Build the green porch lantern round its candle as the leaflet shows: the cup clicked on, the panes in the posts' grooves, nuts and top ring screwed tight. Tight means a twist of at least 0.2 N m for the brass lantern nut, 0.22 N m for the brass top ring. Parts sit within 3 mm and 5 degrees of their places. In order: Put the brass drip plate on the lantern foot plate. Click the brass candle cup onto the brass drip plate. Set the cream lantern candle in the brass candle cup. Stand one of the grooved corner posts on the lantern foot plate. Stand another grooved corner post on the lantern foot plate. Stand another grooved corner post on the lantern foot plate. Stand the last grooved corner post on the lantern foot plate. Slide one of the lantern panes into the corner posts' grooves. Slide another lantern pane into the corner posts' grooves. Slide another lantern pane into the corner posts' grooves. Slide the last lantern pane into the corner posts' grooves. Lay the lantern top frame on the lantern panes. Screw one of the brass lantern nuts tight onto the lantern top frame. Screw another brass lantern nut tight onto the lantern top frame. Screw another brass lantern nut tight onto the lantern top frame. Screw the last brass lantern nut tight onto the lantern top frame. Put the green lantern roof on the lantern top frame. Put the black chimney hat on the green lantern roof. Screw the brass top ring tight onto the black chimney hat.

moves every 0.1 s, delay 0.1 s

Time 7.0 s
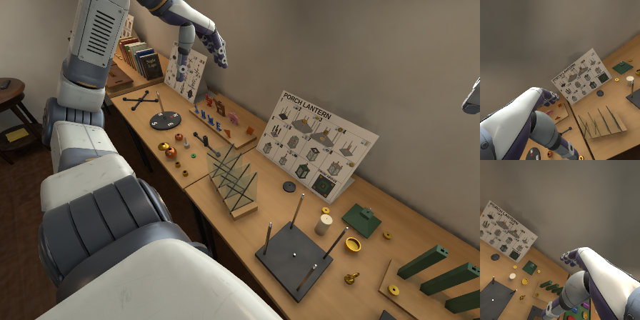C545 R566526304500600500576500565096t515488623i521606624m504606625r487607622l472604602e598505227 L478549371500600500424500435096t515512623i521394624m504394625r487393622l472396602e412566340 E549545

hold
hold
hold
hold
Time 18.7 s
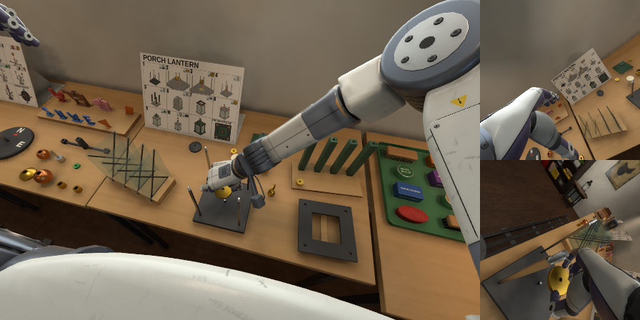C555 R486653323500599516400501493032t517515610i516579609m507545563r490543556l478541551e559543307 L400547335500600500476500403096t515512623i521394624m504394625r487393622l472396602e364564272 E514555

R500529500
R499514499
R500504499
hold
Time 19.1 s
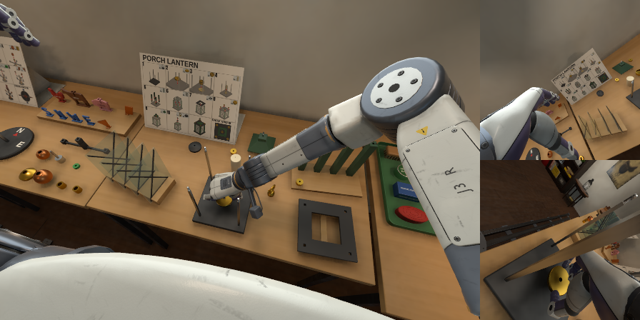C555 R486663323500599516400501493032t517515610i516579609m507545563r490543556l478541551e559551308 L400547335500600500476500403096t515512623i521394624m504394625r487393622l472396602e364564271 E514555

hold
hold
R500500500499500499500
R500500500496500498500
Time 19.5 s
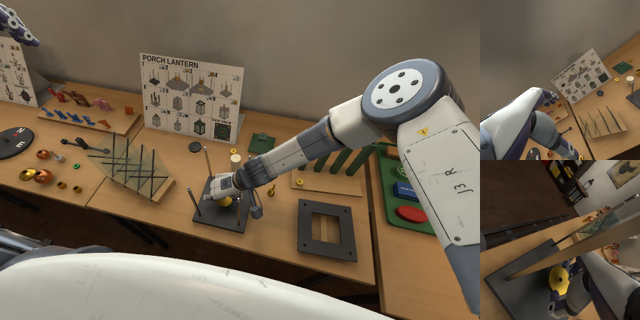C555 R486663323499599517400501493032t517515610i516579609m507545563r490543556l478541551e559551308 L400547335500600500476500403096t515512623i521394624m504394625r487393622l472396602e364564272 E514555

R499500500
R499502500498500499500
R500504500
R501504500t499521493i503479492
